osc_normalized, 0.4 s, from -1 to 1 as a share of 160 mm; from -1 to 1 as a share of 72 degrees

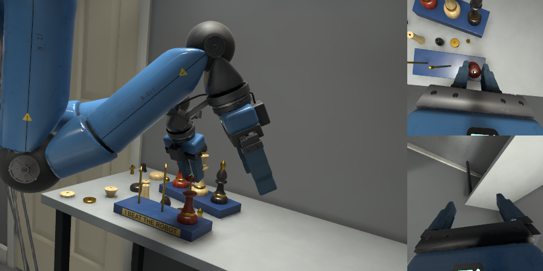R 375 -358 281, 41 -20 -89, 49 87 3, 94. L 501 8 159, 44 16 -88, 34 -94 0, 30. Base. Camera -95 -835 467, 58 79 -19, 81 -57 10

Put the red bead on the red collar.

[0.000, 0.000, 0.000, 0.000, 0.000, 0.000, -1.00, -0.006, -0.001, -0.178, 0.002, 0.001, 0.001, 0.06, 0.000, 0.000, 0.000]
